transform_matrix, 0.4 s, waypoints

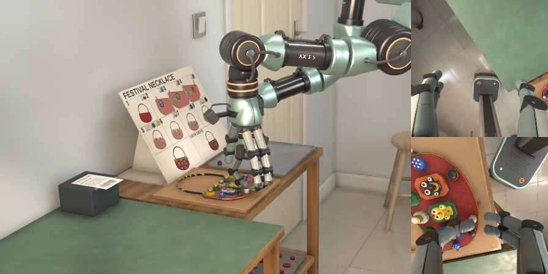R 411 -239 30, -1 3 -100, -47 88 3, 13, tips 0 -16 130, 12 15 131, -12 14 131. L 614 135 243, 0 0 -100, 0 -100 0, 126, tips 0 75 145, 12 -74 147, -12 -74 147. Base. Camera 1195 1283 699, -38 -88 -29, -91 41 -4
right matrix: -0.882 -0.471 -0.015 0.411 -0.471 0.882 0.029 -0.239 -0.001 0.033 -0.999 0.030; gripper: 0.013; thumb: 0.000 -0.016 0.130; index: 0.012 0.015 0.131; middle: -0.012 0.014 0.131
left matrix: 1.000 0.000 -0.002 0.614 0.000 -1.000 0.001 0.135 -0.002 -0.001 -1.000 0.243; gripper: 0.126; thumb: 0.000 0.075 0.145; index: 0.012 -0.074 0.147; middle: -0.012 -0.074 0.147
base: 0.000 0.000 0.000

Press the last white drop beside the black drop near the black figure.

right matrix: -0.906 -0.424 -0.011 0.336 -0.424 0.906 0.017 -0.376 0.003 0.020 -1.000 0.042; gripper: 0.015; thumb: 0.000 -0.017 0.131; index: 0.012 0.016 0.131; middle: -0.012 0.015 0.131
left matrix: 1.000 0.000 -0.002 0.614 0.000 -1.000 0.001 0.134 -0.002 -0.001 -1.000 0.243
